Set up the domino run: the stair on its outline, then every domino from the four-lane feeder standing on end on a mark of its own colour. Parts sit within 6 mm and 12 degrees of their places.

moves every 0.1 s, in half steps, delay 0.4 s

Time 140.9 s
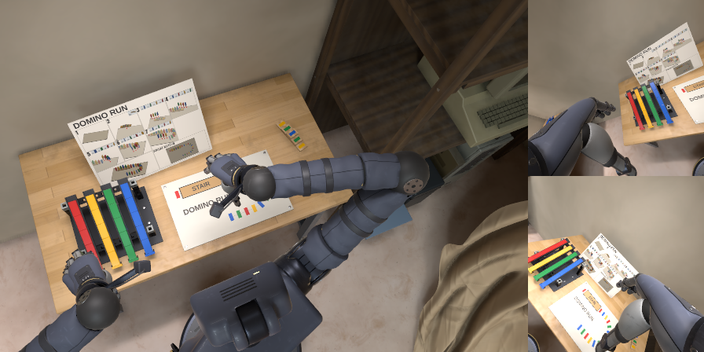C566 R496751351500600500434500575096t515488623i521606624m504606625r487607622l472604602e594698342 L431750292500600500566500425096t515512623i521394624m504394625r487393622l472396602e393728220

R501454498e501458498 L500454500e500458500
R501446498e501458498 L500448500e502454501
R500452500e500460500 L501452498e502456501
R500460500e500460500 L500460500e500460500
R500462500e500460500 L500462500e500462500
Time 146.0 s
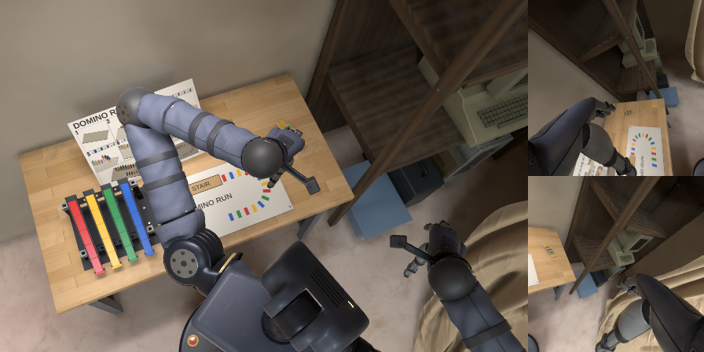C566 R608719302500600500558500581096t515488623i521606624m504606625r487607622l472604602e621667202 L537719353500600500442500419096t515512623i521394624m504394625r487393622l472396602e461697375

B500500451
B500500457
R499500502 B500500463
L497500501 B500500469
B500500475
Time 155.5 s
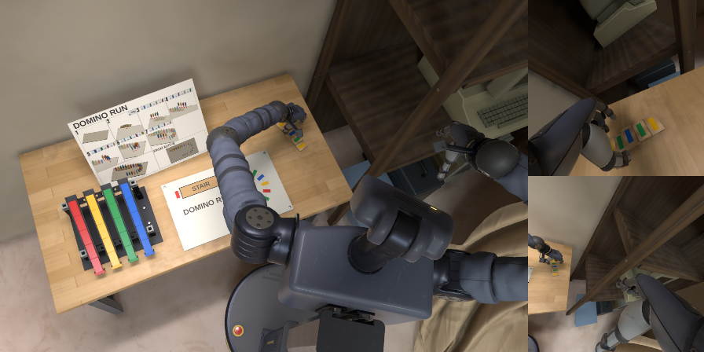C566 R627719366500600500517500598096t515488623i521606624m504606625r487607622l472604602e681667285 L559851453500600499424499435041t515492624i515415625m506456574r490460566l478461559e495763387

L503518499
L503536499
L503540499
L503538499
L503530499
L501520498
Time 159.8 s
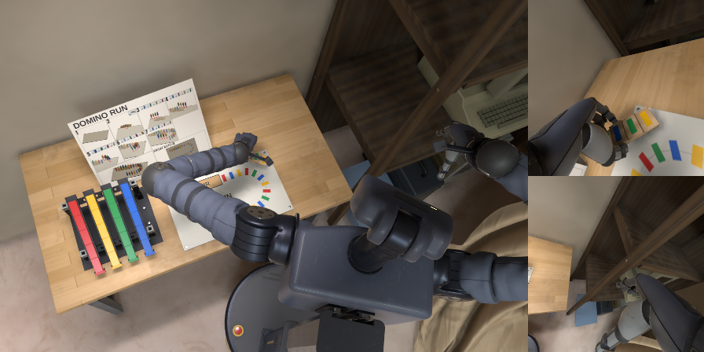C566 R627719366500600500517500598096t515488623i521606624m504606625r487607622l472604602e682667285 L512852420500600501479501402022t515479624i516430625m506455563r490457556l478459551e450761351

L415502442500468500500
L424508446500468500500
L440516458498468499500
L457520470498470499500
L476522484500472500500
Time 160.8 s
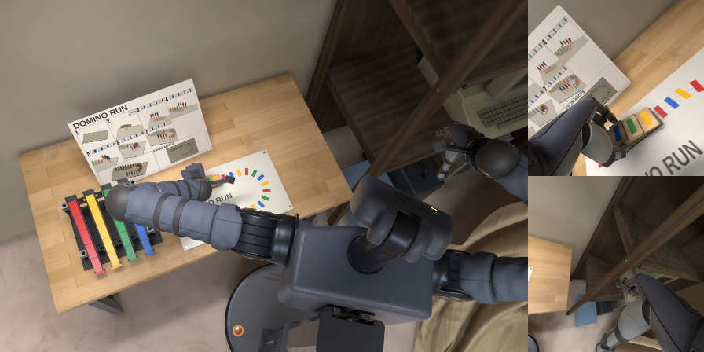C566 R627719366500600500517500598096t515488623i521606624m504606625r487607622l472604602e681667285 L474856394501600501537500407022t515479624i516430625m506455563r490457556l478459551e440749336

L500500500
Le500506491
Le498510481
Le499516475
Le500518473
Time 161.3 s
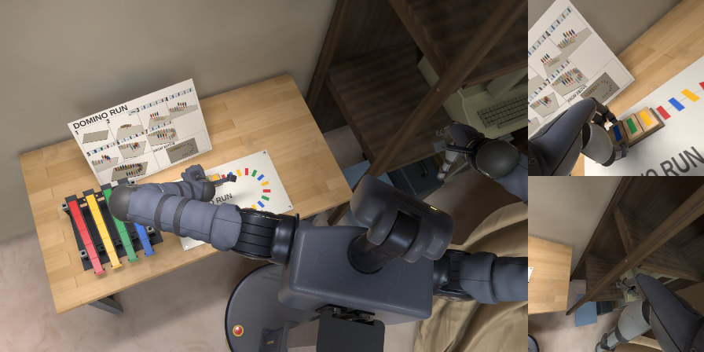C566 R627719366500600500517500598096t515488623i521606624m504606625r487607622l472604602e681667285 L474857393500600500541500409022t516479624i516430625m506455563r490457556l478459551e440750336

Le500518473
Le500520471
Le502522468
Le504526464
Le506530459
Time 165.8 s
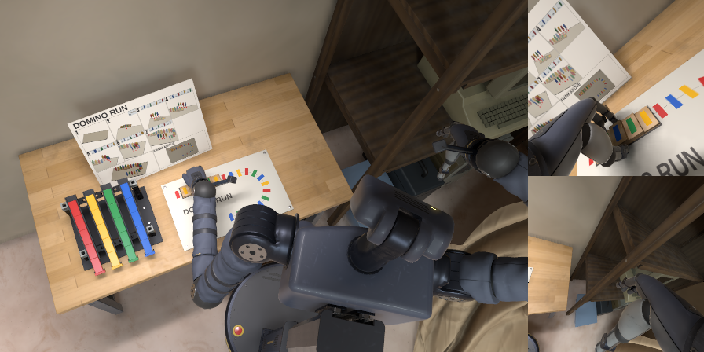C566 R627719366500600500517500598096t515488623i521606624m504606625r487607622l472604602e681667285 L474861394500600500540500408026t516482624i515427626m506455563r490457556l478459551e490804292

Lm500500505r500502504l500500502
L500494500m500501505r500501505l501500502
L501484498
L500470496l501500502
L497456492r500500501l500500502
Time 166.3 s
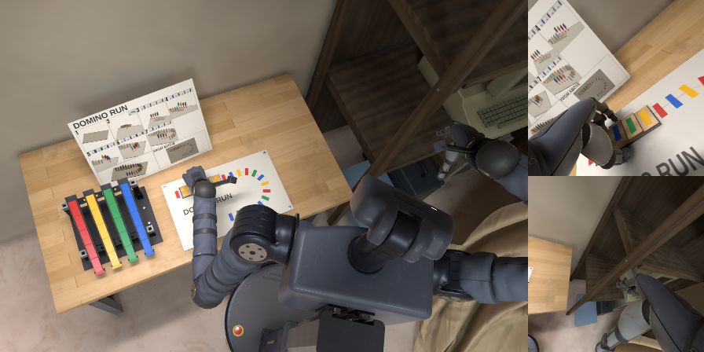C566 R627719366500600500517500598096t515488623i521606624m504606625r487607622l472604602e681667285 L474862394500600500540500408035t515487624i515419626m506456569r490459561l478461555e490804292

L493452472500494500500
L486458442497484501500
L475466417493470501500e520482441
L468472405489458504500e503470437
L461478401489448504500e486464442
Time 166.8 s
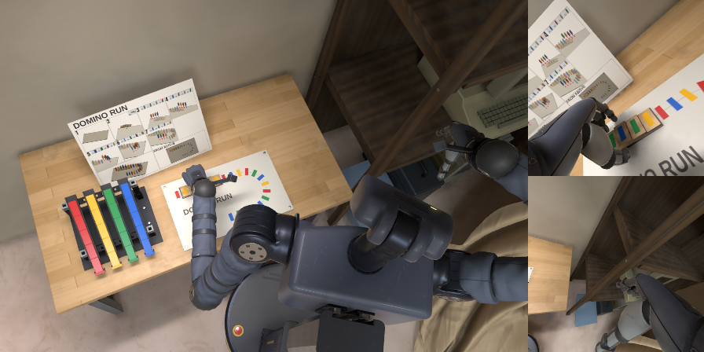C566 R627719366500600500517500598096t515488623i521606624m504606625r487607622l472604602e681667285 L474854393500600501540501408035t515487624i515419626m506457574r490460566l479461559e488802289

L453482404488440506500e488470455
L447484408487436505500e491478469
L444484409485434504500e499486479
L439484411485434504500e488486488
L434484415486434507500e490492497
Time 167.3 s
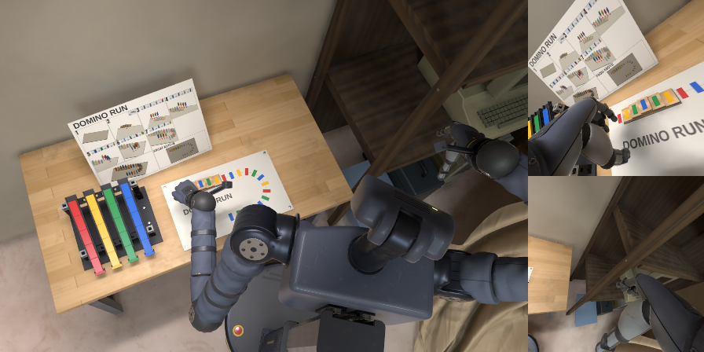C566 R628719366500600500517500598096t515488623i521606624m504606625r487607622l472604602e681667285 L466846369499600493570496429035t515487624i515419626m506457574r490460566l478461559e489795273

L429486422486436507500e499506511
L429490431485436504500e503520526
L436498447487438505500e498526541
L446508465487442505500e500534555
L461514479489452504500e501532558
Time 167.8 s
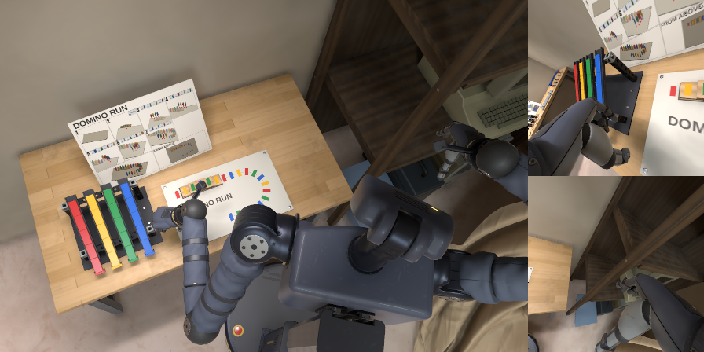C566 R628719366500600500517500598096t515488623i521606624m504606625r487607622l472604602e681667285 L451842347502598482597494477035t515487624i515419626m506457574r490460566l478461559e488791269

L479518492492464503500
L491514500494476504500
hold
hold
L500500500
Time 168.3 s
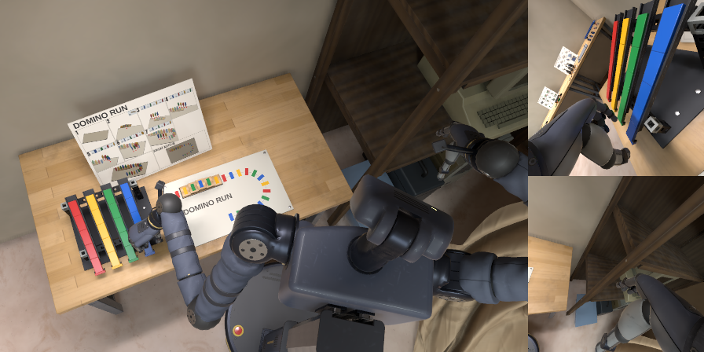C566 R627719366500600500517500598096t515488623i521606624m504606625r487607622l472604602e681667285 L436842333511596475594498534035t515487624i515419626m506457574r490460566l478461559e489799282

hold
Le514508509
Le543524527
Le562534541
Le569534551
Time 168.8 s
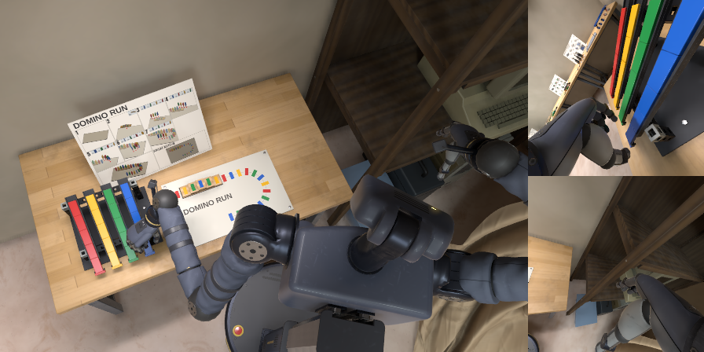C566 R627719366500600500517500598096t515488623i521606624m504606625r487607622l472604602e681667285 L435843333511596473591500541035t515487624i515419626m506457574r490460566l478461559e489800284

L500500500500500500500e568530557
Le565526562
Le562520565
Le543512545
L502500501
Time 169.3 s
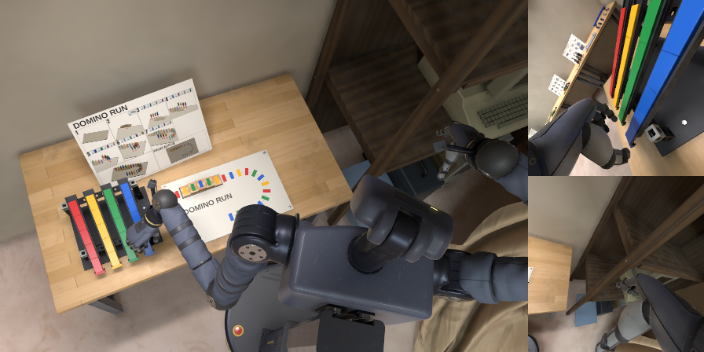C566 R628719366500600500517500598096t515488623i521606624m504606625r487607622l472604602e681667285 L435843334512596474591500541035t515487624i515419626m506457574r490460566l478461559e504808295

hold
hold
hold
L500504500t500496500i500504500
L500506500t500495500i500505500
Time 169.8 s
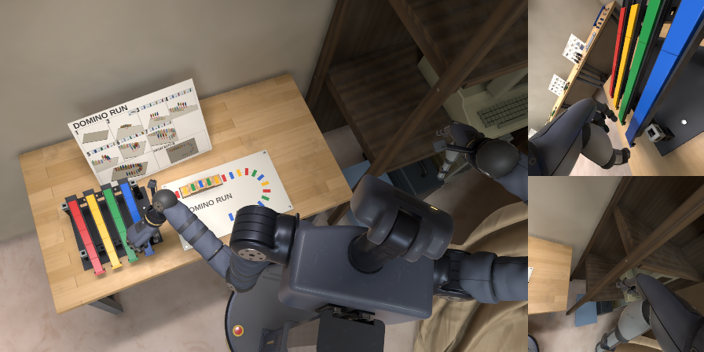C566 R628719366500600500517500598096t515488623i521606624m504606625r487607622l472604602e681667285 L435843334512596474591500541035t515488624i515419626m506457574r490460566l478461559e513811304

L499510502i500505500
L499512502t500496500i500504500
L501514503t499500500
L501514503t500495499i500506499m500500499r500500499
L498514504t500498500i500501500m500500501r500500501
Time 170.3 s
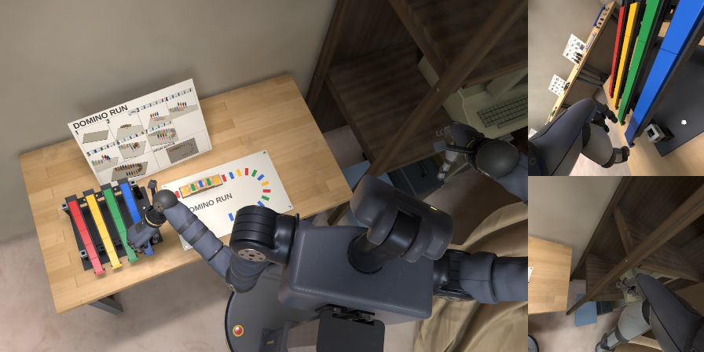C566 R628719366500600500517500598096t515488623i521606624m504606625r487607622l472604602e681667285 L435845334512596473591500541028t515483624i515424626m506457574r490460566l478461559e513811304

L499514502t500495499i500505499m500499500r500500499
L499512502t500500501i500498500m500500501r500500501
L499512502
L498514504
L499514502
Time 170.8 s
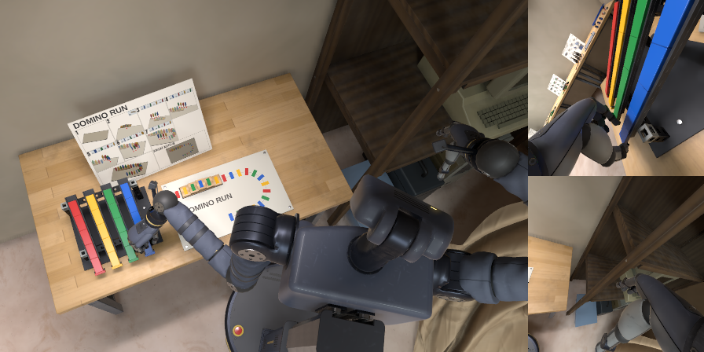C566 R627719366500600500517500598096t515488623i521606624m504606625r487607622l472604602e681667285 L435849334512596473591500541022t515479624i516428625m506457574r490460566l478461559e513811305

hold
L500502500
hold
hold
Lt500494499i500503500
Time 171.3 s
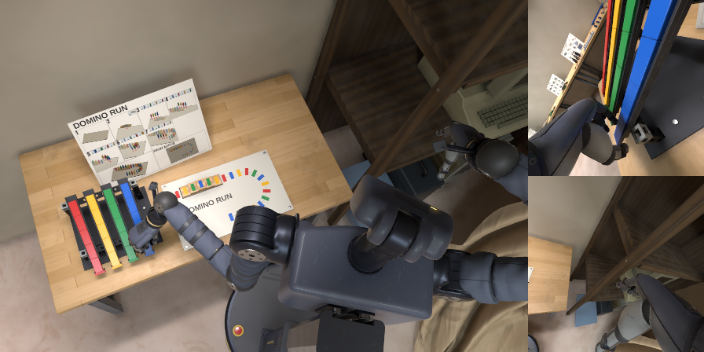C566 R627719366500600500517500598096t515488623i521606624m504606625r487607622l472604602e681667285 L434852335512596473591500541023t515480625i516427625m506457575r490460566l478461559e513811305

Lt500493499i500504500
hold
Lt500496500i500504500
Li500504500
Lt499497500i499504500
Lt499496500i499504500
Lt500496500i500504500
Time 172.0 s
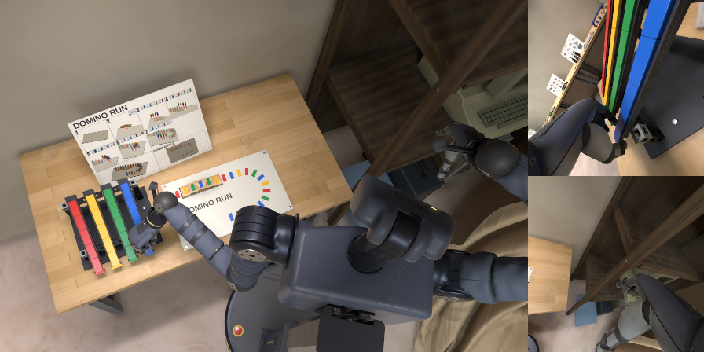C566 R627719366500600500517500598096t515488623i521606624m504606625r487607622l472604602e681667285 L434852335512596474591500541016t515474624i516430625m506457575r490460566l478461559e513811305

Lt500499499i500502499r500500499
Lt501495498i501506498m500500498r500500498l501500499
Lt501490497i501510497m500500497r500500497l501500497
Lt501489497i501510497m500500497r500500497
Lm500500497r500500497l501500497
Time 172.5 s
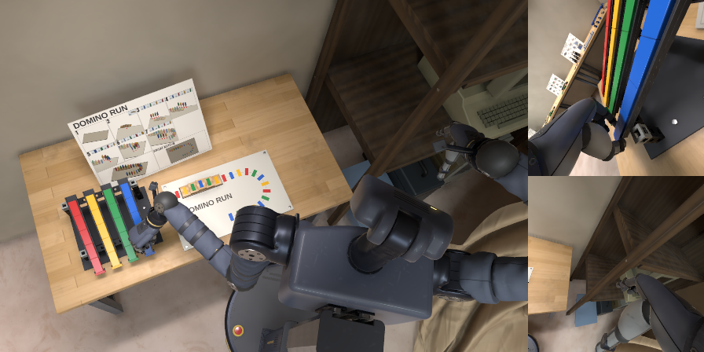C566 R627719366500600500517500598096t515488623i521606624m504606625r487607622l472604602e681667285 L434852335512596474591500541011t515471624i515435625m506457574r490460566l479461559e513811305

L502494496m500500497r500500497e495498491
L504486495m500500497r500500497l501499498e492496480
L515476496503510495500m500500497r500500497l500500498e490494464
L527470504507520490500e489490448
L547476522512532484500m500500497r500499497l500499498e490488442
L562486543515540478500e486484442
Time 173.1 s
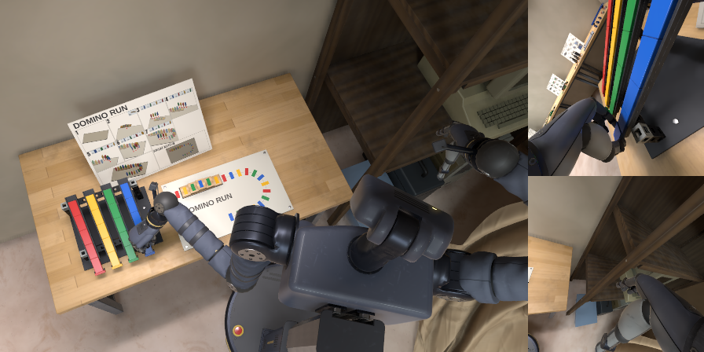C566 R627719366500600500517500598096t515488623i521606624m504606625r487607622l472604602e681667285 L435850334512596473591500541009t515470624i515435625m507456569r490460561l479461555e512810303

L572494554517548475500i502510498m500500497e492488456
L574498564520554472500r499499499l500499499e489488464
L574500569521556470500e463480458
L572502568520556472500m500499499e435472455
L572504568521554470500i501510497r500499499l500499499e420468464
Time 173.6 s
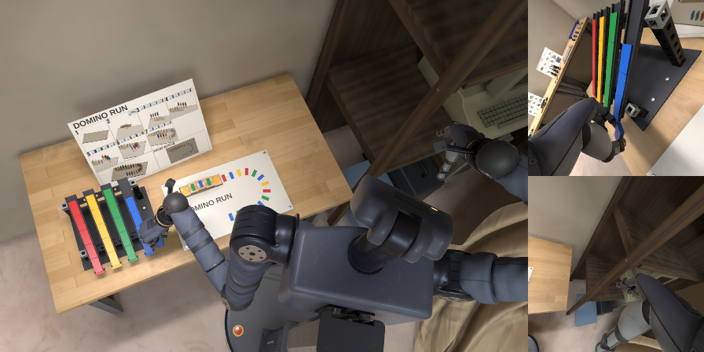C566 R627719366500600500517500598096t515488623i521606624m504606625r487607622l472604602e681667285 L449845342519596479598482509009t515470624i515435625m507456565r491459558l479460552e510807289

L573506570521554470500e410466479
L573506570521554470500e421472498
L573506570521554470500e449490518
L572504572521556470500
L574504573521556470500
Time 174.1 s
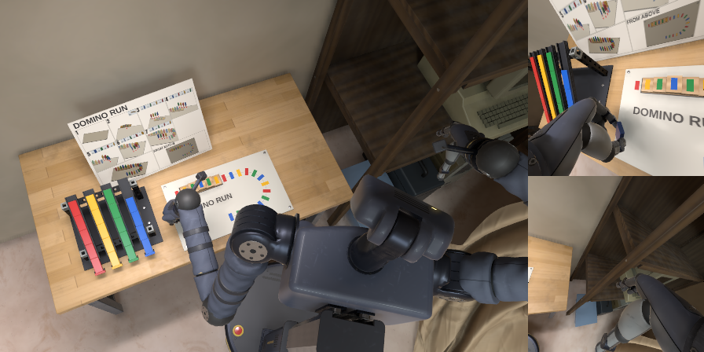C566 R627719366500600500517500598096t515488623i521606624m504606625r487607622l472604602e681667285 L467846359533593482584463460010t515470624i516435625m507456563r490458557l478458551e498802281

L572504572521554470500
L571504574523554471500
L571506574523554471500
L573506575520554472500
L576506574520554472500
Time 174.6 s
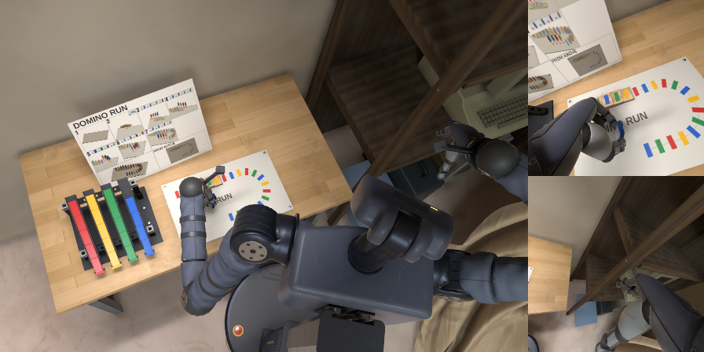C566 R628719366500600500517500598096t515488623i521606624m504606625r487607622l472604602e681667285 L488847377546585477540456420010t515470624i515435625m507455563r490458556l478458551e484799287

L576506572523554471500
L575508569523554471500e524510602
L572510563522554473500e533506607
L566512547519550474500
L554514530518544477500
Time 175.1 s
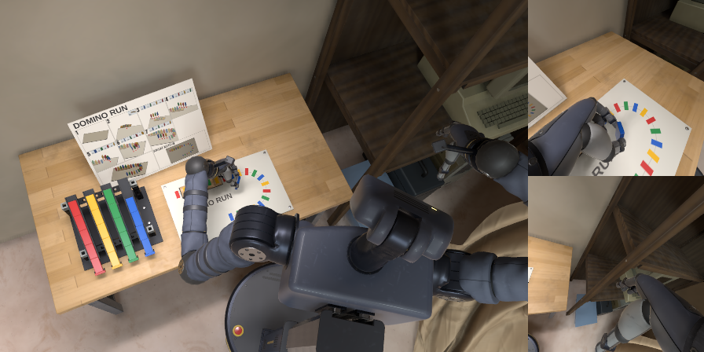C566 R627719366500600500517500598096t515488623i521606624m504606625r487607622l472604602e681667285 L511849397554576464477472407010t515470624i515435625m507455563r490458556l478458551e480803313

L536516513513534482500
L520514501511524487500
L508508497505514494500
hold
L500500500
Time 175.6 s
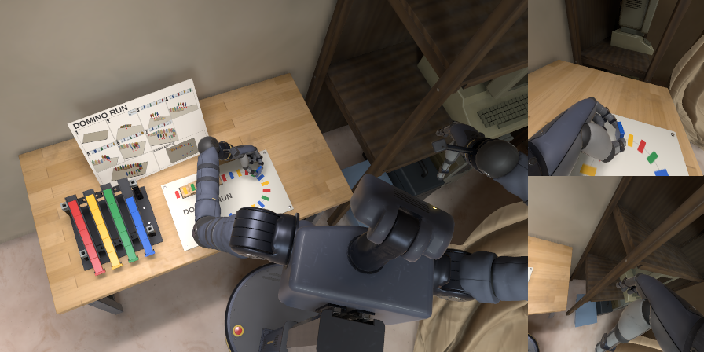C566 R628719366500600500517500598096t515488623i521606624m504606625r487607622l472604602e681667285 L527852408552571452435496424010t515470624i515435625m507455563r490458556l478458551e488803337

L500500500500498500500
L500502500502498501500
L502512496506494505500
L503520493511490510500
L503520495510494507500
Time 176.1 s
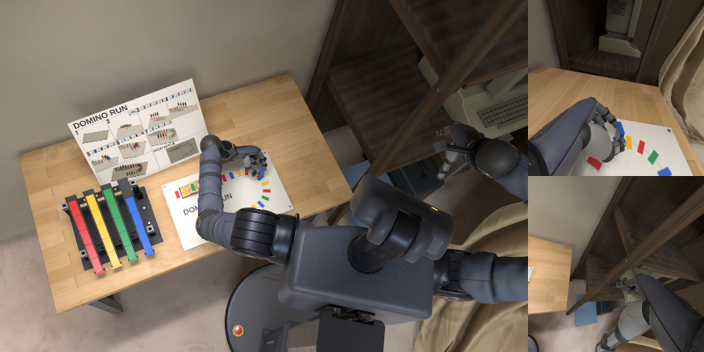C566 R627719366500600500517500598096t515488623i521606624m504606625r487607622l472604602e681667285 L528853407551570451431500428010t515470624i515435625m507455563r490458556l478458551e489803339

L501514498
L500508500
hold
L500504500
hold
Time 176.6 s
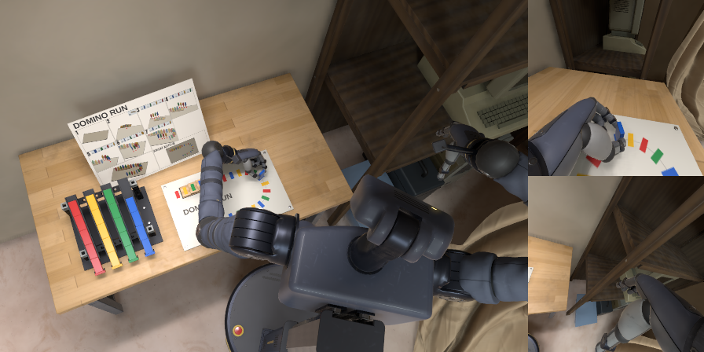C566 R627719366500600500517500598096t515488623i521606624m504606625r487607622l472604602e681667285 L529858406550576458434501425010t515470624i515436625m507455563r490458556l478458551e490804334

Lt500492498i501507498r500499500
Lt500497500i500502500
Lt500501500i500499500r500501500
Lt500502500i500498500r500501500
Lt500503500i500497500
Lt500504500i500496500
Lt500506500i500495500m500501505r500500503l500502504
Li500496500m500500506r500501504l500501503
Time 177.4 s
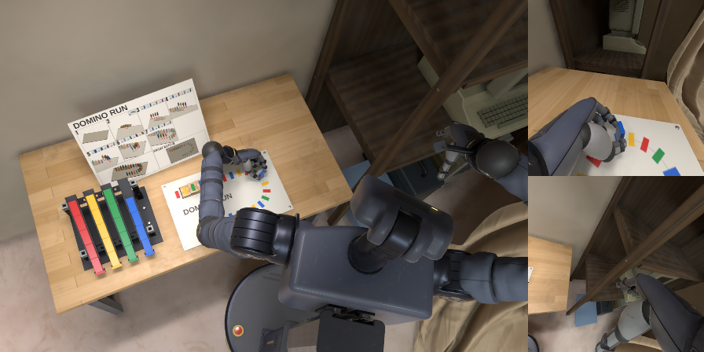C566 R627719366500600500517500598096t515488623i521606624m504606625r487607622l472604602e681667285 L529858407550576458434501425012t516472624i515434625m507455563r490458556l478458551e490804335

Lt500504500i500497500m500500506r500501507l501502505
Lm500500506l500501503
Lr500500504
L496492505m500500503l500500502
L488484507r500500502
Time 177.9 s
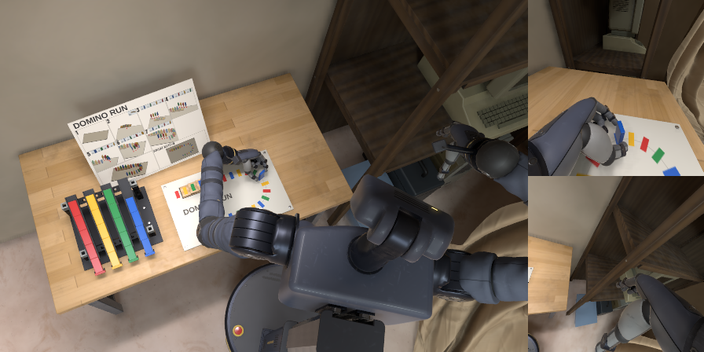C566 R627719366500600500517500598096t515488623i521606624m504606625r487607622l472604602e681667285 L529858407550576458434501425022t515478624i515428625m507456569r490459561l478460554e490804335

L477472507
L466464501499498502500l500500502
L453464478496490505500
L441470452492480507500
L435476436489468513500l501500501
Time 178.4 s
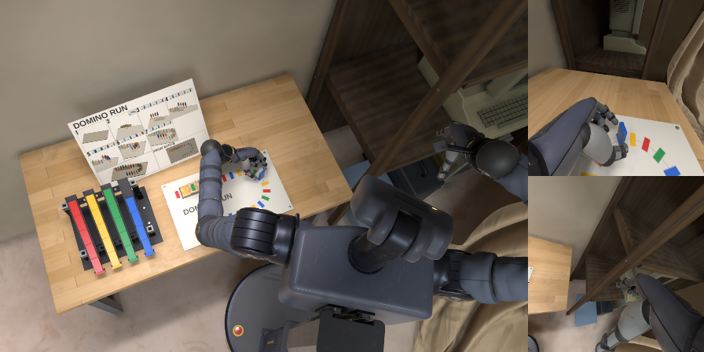C566 R628719366500600500517500598096t515488623i521606624m504606625r487607622l472604602e681667285 L526855408550576458434501425023t515479624i515427625m507456574r490459565l478460558e488803335

L436480434487458518500
L437484432482450523500e480490389
L439484433480446524500e491486394
L439486433480446524500e499482400
L436488434482446524500e506480408
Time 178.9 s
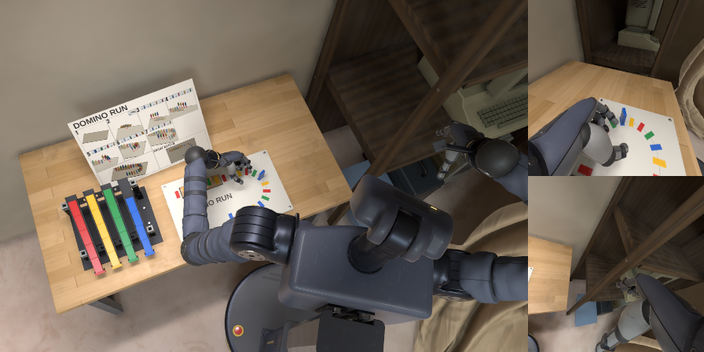C566 R627719366500600500517500598096t515488623i521606624m504606625r487607622l472604602e681667285 L510847396551578464454489412023t515480624i515427625m507456574r490459566l479461560e478802315

L436490434480446524500e513480417
L436492434480446524500e519482427
L435492436479446525500e526486437
L435492438479446525500
L435494440479446525500
